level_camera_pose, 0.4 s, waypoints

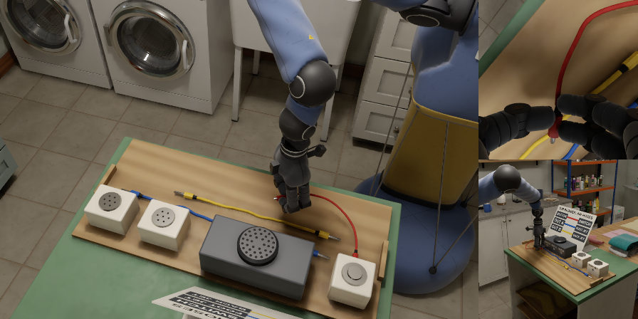R 121 935 651, -1 100 -1, 37 -1 -93, 2, tips 0 -15 158, 15 8 161, -15 11 160. Base. Camera 1858, 0 77 64, 100 -1 0
R530734413499600499537499407002t500500500i500500500m500500500 B500500500

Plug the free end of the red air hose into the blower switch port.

R534734406499600499570500429000t500517490i500485491m500486492
